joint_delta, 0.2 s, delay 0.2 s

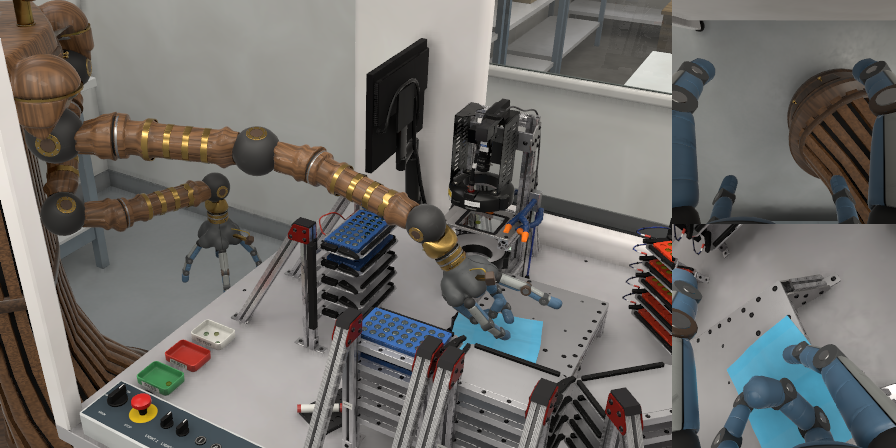R joints 11 87 106 37 92 40 -24, 964 -750 944, 52 -38 -77, -67 37 -64, 81, tips 0 -126 172, 12 0 179, 0 -26 114, -50 0 179. L joints -101 57 113 117 -50 -88 66, 440 13 687, 0 0 -100, 0 -100 0, 195, tips 0 110 179, 110 0 179, 0 -110 179, -110 0 179. Torso joints 294. Camera 320 -1954 1950, 20 85 -49, 97 -23 -1

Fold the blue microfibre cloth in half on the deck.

R475521504549502529307499i500500500m500500500r500500500
